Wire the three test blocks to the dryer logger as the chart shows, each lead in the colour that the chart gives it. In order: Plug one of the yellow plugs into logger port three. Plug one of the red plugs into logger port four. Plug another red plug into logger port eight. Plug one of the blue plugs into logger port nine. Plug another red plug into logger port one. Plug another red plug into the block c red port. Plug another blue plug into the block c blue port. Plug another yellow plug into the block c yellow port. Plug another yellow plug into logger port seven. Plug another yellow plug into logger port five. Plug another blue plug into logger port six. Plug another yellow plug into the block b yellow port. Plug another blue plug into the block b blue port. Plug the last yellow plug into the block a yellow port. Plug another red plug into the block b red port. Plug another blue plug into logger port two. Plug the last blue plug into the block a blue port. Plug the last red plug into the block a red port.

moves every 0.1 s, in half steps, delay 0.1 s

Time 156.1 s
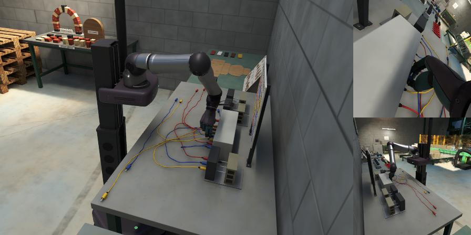C530 R557700549500600500469500405008t514534624i524558626m506555625r490542556l478542551e531590521

R510500497t503521492m500490495
R514498496
R518496496i498488495
R520496496
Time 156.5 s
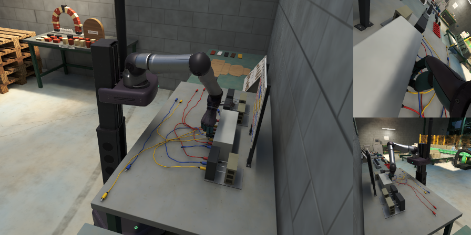C530 R559700549500600500469500405008t514535624i524558626m507555625r490543556l478542551e531590521

R522496497
R525496496499500497500
R527496496
R522496497
